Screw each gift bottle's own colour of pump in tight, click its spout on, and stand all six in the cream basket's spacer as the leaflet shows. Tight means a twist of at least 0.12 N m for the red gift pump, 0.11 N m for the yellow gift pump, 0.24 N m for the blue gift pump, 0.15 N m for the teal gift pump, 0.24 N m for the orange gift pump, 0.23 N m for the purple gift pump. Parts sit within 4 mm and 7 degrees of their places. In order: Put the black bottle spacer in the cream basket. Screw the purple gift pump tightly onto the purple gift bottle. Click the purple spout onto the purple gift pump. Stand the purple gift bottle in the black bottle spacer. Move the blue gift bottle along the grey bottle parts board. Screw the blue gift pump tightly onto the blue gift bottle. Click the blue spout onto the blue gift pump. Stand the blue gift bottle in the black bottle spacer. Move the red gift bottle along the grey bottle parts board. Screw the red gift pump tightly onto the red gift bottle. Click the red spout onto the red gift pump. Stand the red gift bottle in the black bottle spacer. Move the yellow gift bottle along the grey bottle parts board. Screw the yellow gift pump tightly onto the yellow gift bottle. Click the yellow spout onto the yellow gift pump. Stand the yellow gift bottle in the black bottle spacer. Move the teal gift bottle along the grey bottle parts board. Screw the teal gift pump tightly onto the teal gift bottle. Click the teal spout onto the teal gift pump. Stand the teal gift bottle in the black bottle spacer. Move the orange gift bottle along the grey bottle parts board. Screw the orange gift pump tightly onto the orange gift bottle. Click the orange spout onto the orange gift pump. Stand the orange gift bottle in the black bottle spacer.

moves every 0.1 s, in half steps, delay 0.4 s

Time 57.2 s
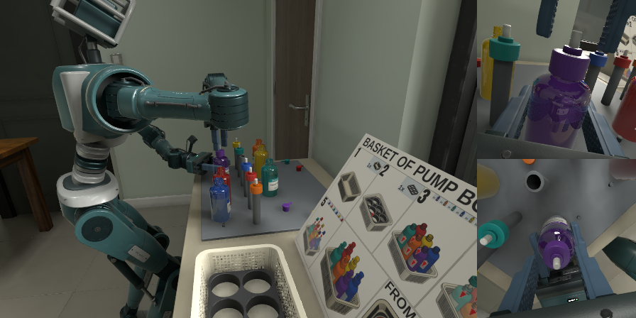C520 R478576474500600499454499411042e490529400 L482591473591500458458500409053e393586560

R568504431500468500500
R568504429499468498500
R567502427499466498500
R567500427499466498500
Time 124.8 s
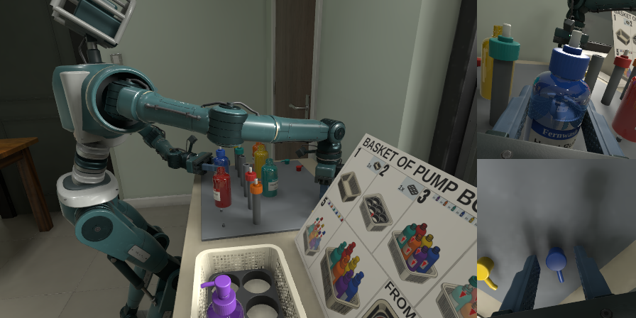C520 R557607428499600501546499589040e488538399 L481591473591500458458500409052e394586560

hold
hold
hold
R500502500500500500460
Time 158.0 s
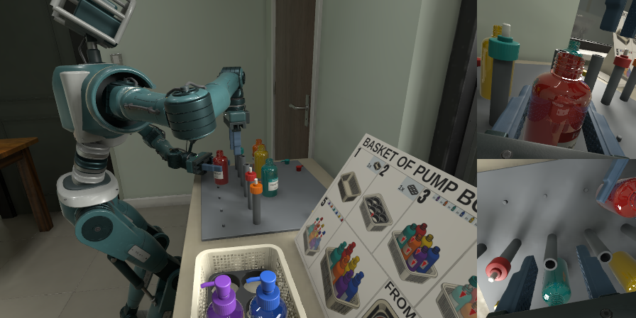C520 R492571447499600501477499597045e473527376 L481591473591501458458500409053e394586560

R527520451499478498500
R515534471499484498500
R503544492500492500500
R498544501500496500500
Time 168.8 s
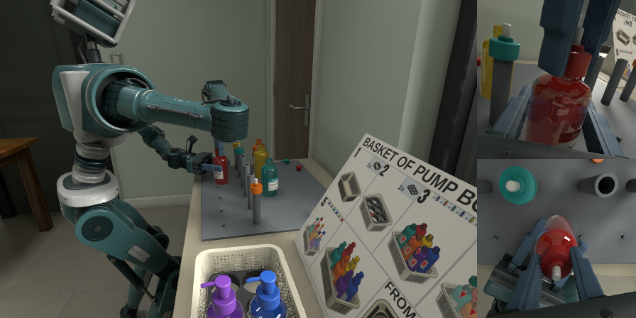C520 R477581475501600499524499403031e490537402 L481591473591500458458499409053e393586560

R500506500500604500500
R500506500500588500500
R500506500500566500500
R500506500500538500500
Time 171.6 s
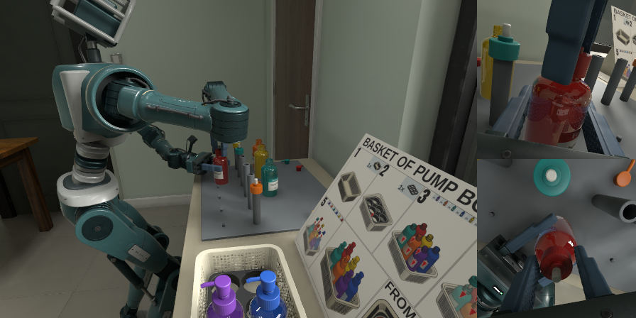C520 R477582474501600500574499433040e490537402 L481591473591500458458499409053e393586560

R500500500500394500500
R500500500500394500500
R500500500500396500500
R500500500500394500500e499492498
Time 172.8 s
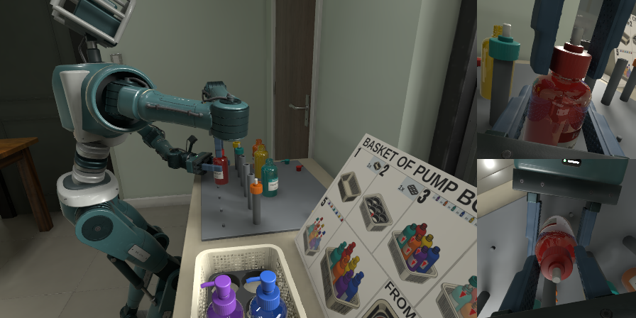C520 R477582475500600501506499600040e490535401 L481591473591500458458499409053e393586560

R500498500500462500500
hold
R500500500
R500500500500502500494
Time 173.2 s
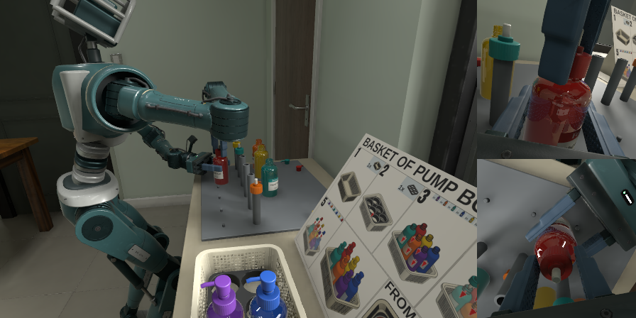C520 R477582475499600500439499580040e490536401 L481591473591500458458499409053e393586560

hold
R500500500500500500494
hold
R500500500500500500494
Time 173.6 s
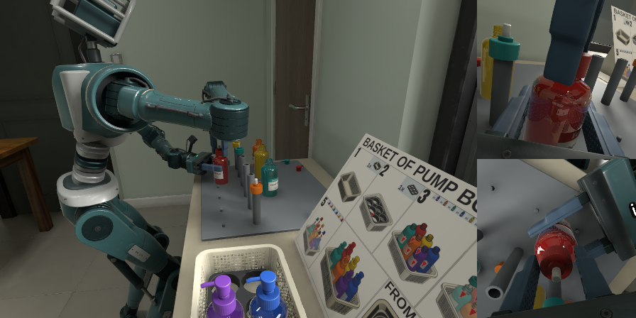C520 R477582475499600500427499568040e490536401 L481591473591500458458499409053e393586560

hold
hold
hold
R500502500500522500500
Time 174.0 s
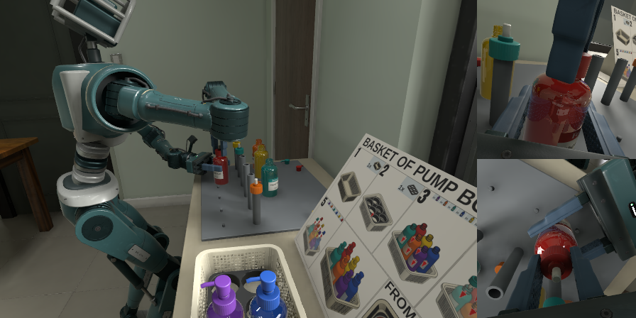C520 R477582475499600500427499568031e490536401 L481591473591500458458499409053e393586560

R500502500500548500500e501494497
R500502500500574500500
R500502500500592500500
R500502500500600500500
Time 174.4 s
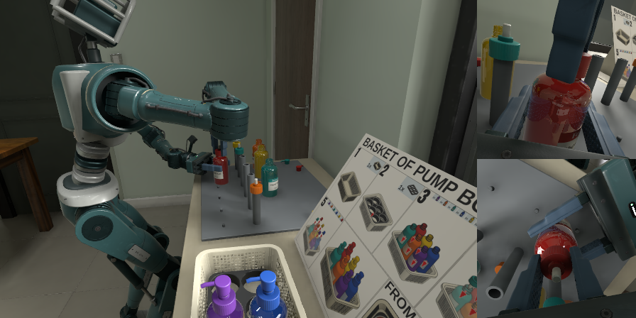C520 R477582475499600500428499570031e490536401 L481591473591500458458499409053e393586560

R500502500500598500500
R500502500500600500500
R500502500500602500500
R500502500500600500500e500498500
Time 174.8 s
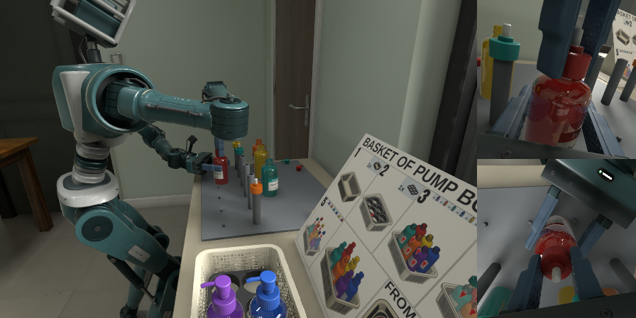C520 R477582475500600501478499598031e490535401 L481591473591500458458499409053e393586560

R500502500501600502500
R500502500501602502500
R500502500500602500500
R500502500500602500500
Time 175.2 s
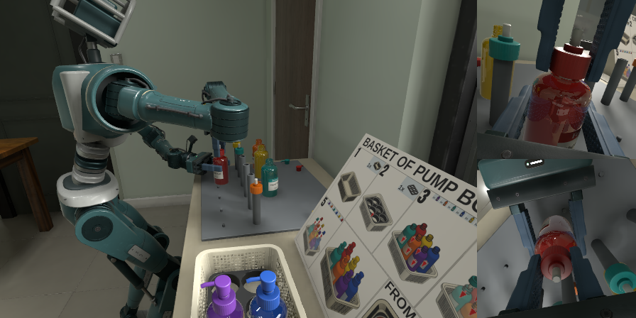C520 R478582475500600501549499587031e490536401 L481591473591500458458499409053e393586560

R500502500500602500500
R500502500500600500500e501498502
R500502500500600500500
R500502500501602502500
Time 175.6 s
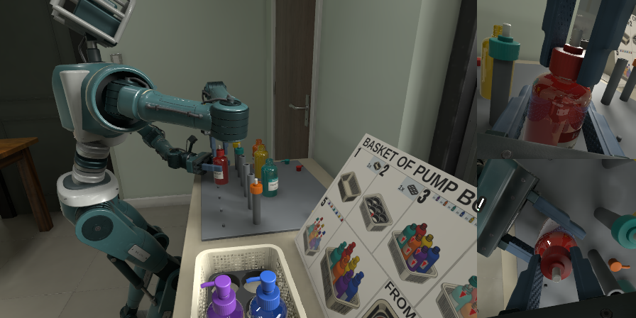C520 R477582475501600501595499530031e490536401 L481591473591500458458499409053e393585560

R500502500501598502500
R500502500500584500500
R500502500500568500500
R500502500500564500500
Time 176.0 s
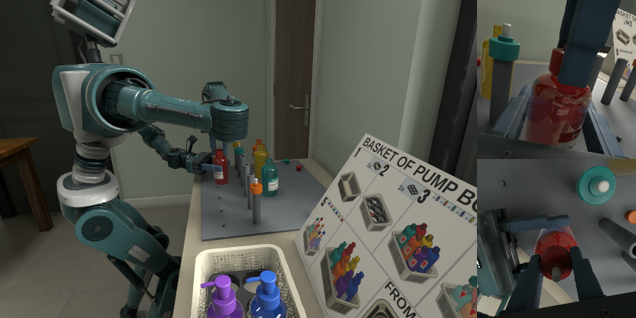C520 R477582474501600500591499458031e490536401 L481591473591501458458499409053e393586560

R500502500500568500500
R500502500500568500500e501496497
R500502500500564500500
R500502500500560500500
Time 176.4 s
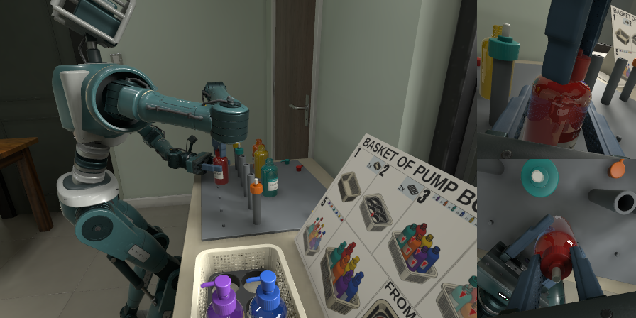C520 R477582474501600500553499415031e490537402 L481591473590501457457499410053e393586560

R501502502500558500500
R501502502500554500500
R501500502500550500500
R501500502500544500500
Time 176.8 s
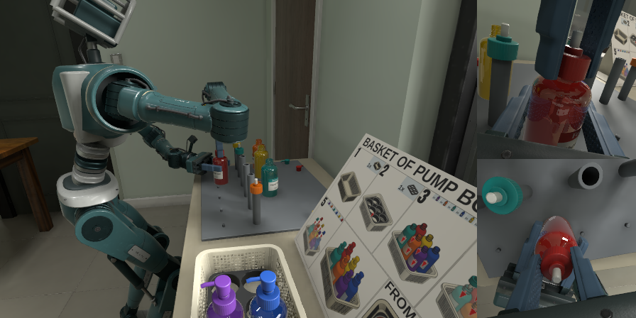C520 R477582474501600499510499400032e490537401 L481591473590500456456499410053e393586561

R500500500502536499500
R498500501502522499500
hold
R501500502
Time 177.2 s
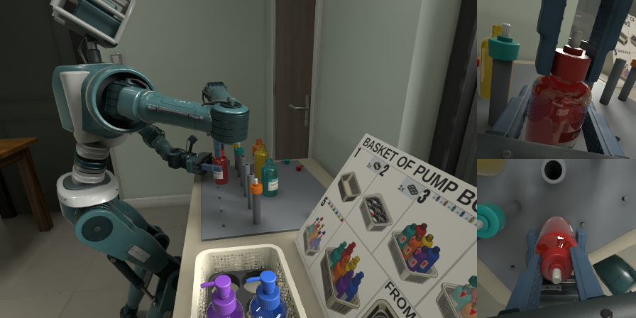C520 R477582475500600499473499404031e490537402 L481591473590500457457499410053e393586561

hold
R500500500500502500515
R500500500500502500509
hold
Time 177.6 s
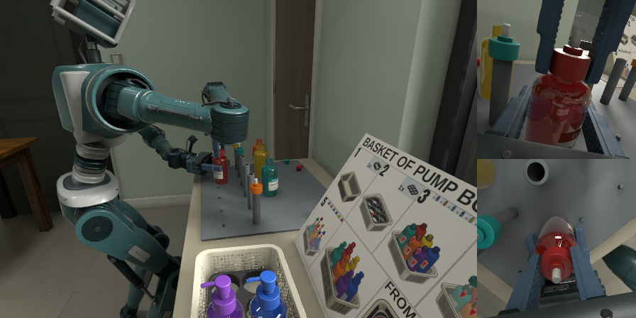C520 R477582475501600499462499408031e490538402 L481591473590500457457499410053e393586561

hold
hold
hold
hold
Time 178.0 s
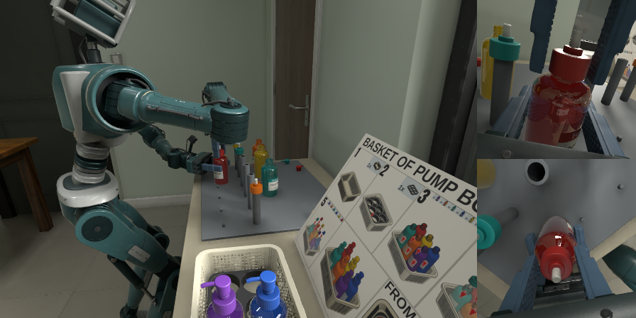C520 R477582475501600499461499408040e490538402 L481591473591500458458499409053e393586560

hold
R500494500500496500500
R500486500500490500500
R500478500500484500500
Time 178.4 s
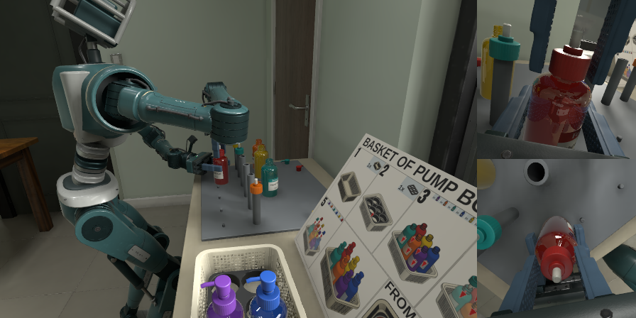C520 R477582475501600499461499408040e490538402 L481591473591500458458499409053e393586560

R500472500500478500500
R501464502500472500500
R501460502500468500500
R505466502500466500500
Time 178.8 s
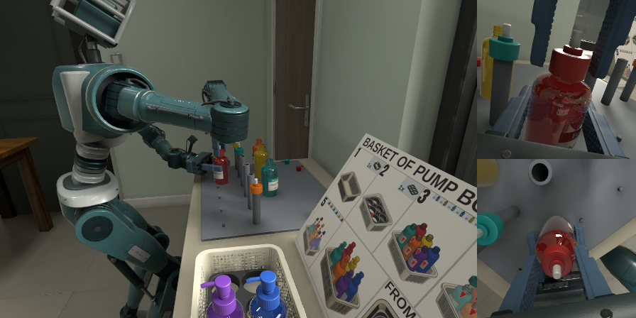C520 R477581475501600499464499407040e490537402 L481591473591500458458499409053e393586560

R512476501500466500500
R519488506500466500500
R524494508500464500500
R527500509500464500500
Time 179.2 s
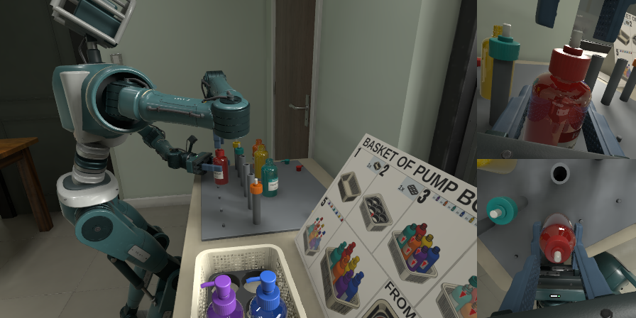C520 R477573475501600499486500401040e491535403 L481591473591500458458499409053e393586560

R527500509500466500500e502494504
R526500507500466500500
R528498506500464500500
R526498507500464500500
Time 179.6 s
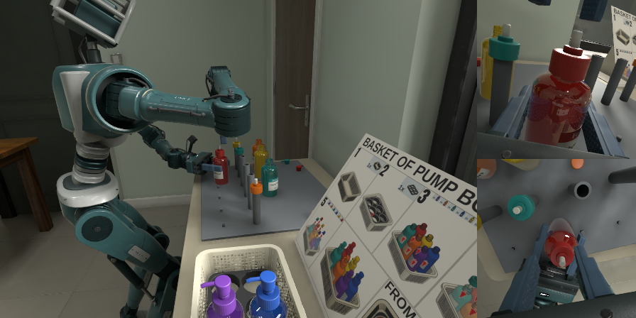C520 R481570476501600500513499401040e491534404 L481591473591500458458499409053e393586560

R526496507500466500500
R526498507500466500500
R529500508500464500500
R529500508500464500500
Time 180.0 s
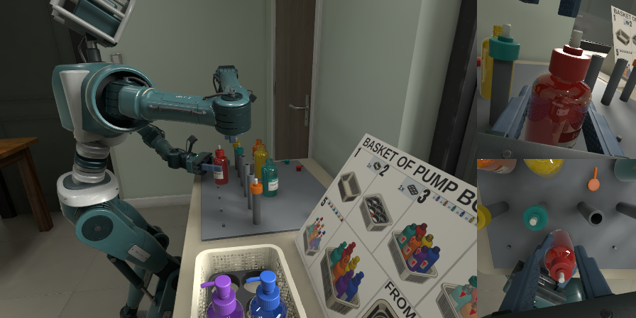C520 R487570478501600500538499407040e492533405 L481591473591500458458499409053e393586560

R527500509500464500500
R526498507502466499500
R527498505501466497500
R527498505499466498500
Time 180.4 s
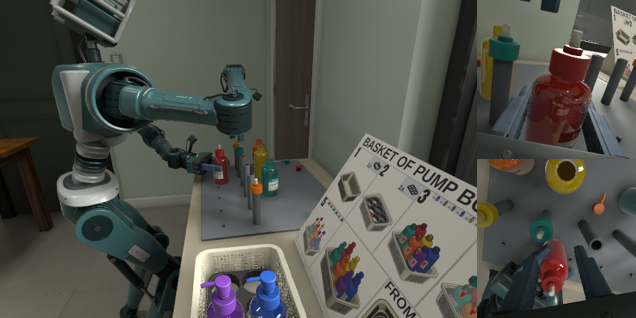C520 R493570479500600500561500421040e492533407 L481591473591500458458499409053e393586560

R526498507500464500500
R527496509500464500500
R529496508500464500500
R528498506500464500500
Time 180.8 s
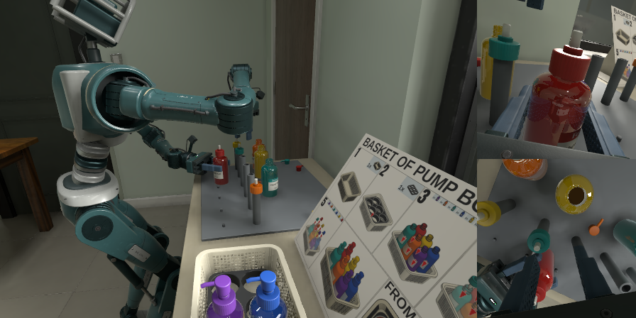C520 R498570480501600500577500436040e493533408 L481591473591500458458499409053e393586560

R526498507500466500500
R527498509500466500500
R529498508500464500500
R528498506502464499500
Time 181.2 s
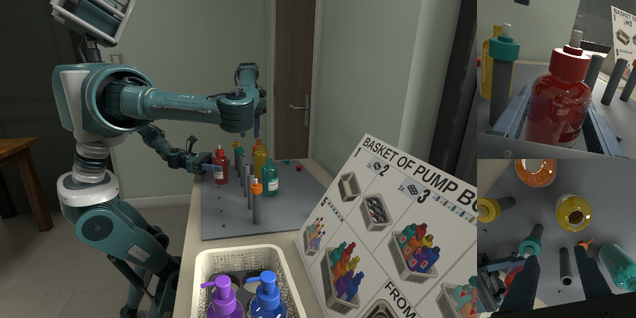C520 R505569482501600500592500462040e494533411 L481591473591500458458499409053e393586560

R526498507502464499500
R529498508500464500500
R529498508499466498500
R526502507499466498500
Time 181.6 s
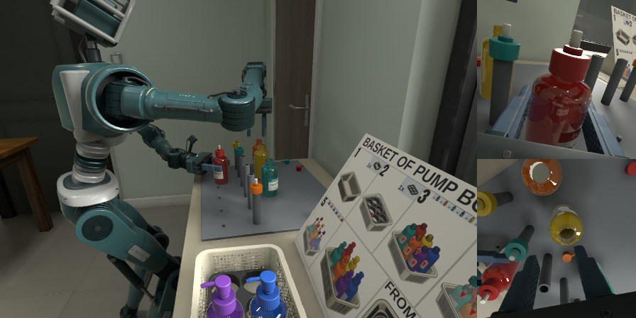C520 R511568484500600500599500487040e494533413 L481591473591500458458499409053e393586560

R523506506500464500500
R523510506500464500500
R523510506500464500500
R523510506500464500500
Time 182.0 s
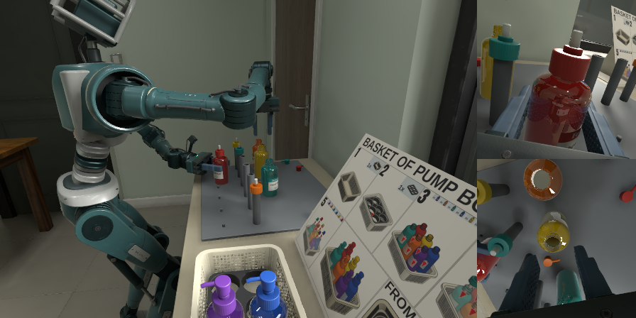C520 R517568485501600501599499513040e495532416 L481591473591500458458499409053e393586560

R525510506502466499500
R525510506502466499500
R523512506500464500500
R524510508500464500500
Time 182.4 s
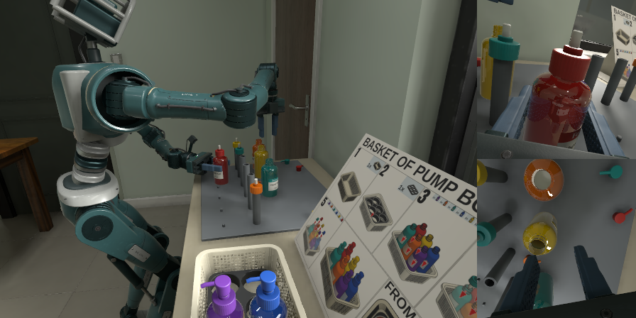C520 R522570487500600500592500539040e496532419 L481591473591500458458499409053e393586560

R526508507500466500500
R527510505499466498500
R525512506499464498500
R525510506500464500500
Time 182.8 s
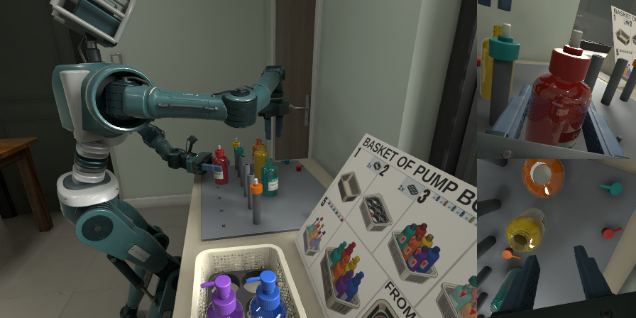C520 R527572488500600501579500562040e496533421 L481591473591500458458499409053e393586560

R526510507500464500500
R523510506500466500500
R523510506500466500500
R523510506502466499500
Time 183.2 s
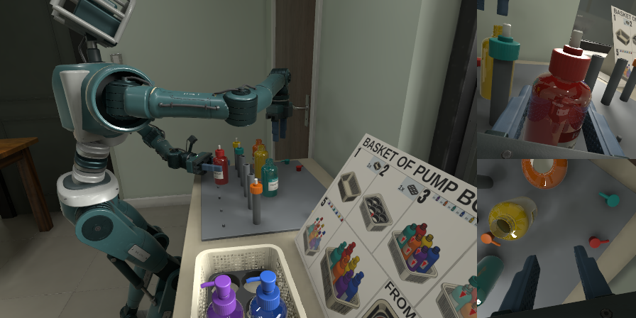C520 R532574489500600500563500578040e496533424 L481591473591500458458499409053e393586560

R524510508502464499500
R523510506500464500500
R524512508500464500500
R526512507499464498500
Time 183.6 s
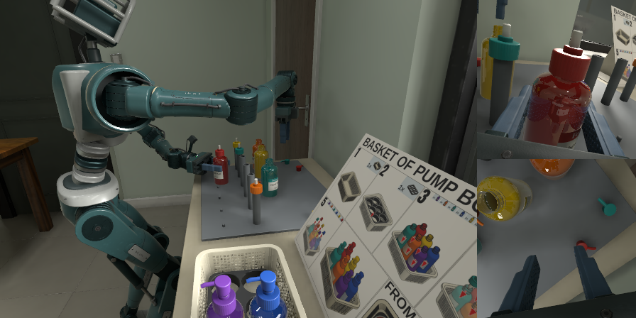C520 R537576491499600500540500591040e497532428 L481591473591500458458499409053e393586560

R525510506499466498500
R525510506500466500500
R526510507500464500500
R526510507500464500500
